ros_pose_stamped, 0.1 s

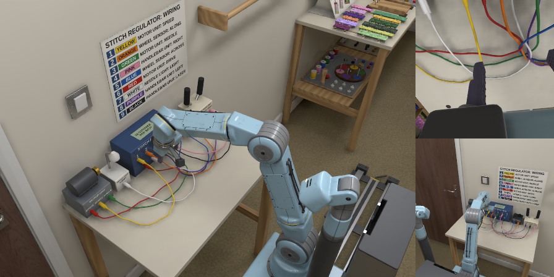R 563 87 982, 23 0 -97, 0 -100 0, 72. Base. Camera -134 749 1939, 44 -59 -67, -80 -59 -1
pose: {position: {x: 0.5631, y: 0.0874, z: 0.9824}, orientation: {x: 0.993, y: 0.000, z: 0.115, w: 0.001}}
gripper: {position: 0.0720}
base: {forward: 0.0000, left: 0.0000, turn_left: 0.000}

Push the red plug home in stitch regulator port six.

pose: {position: {x: 0.5200, y: 0.0953, z: 0.9874}, orientation: {x: 0.994, y: 0.000, z: 0.114, w: 0.001}}
base: {forward: 0.0000, left: 0.0001, turn_left: 0.000}
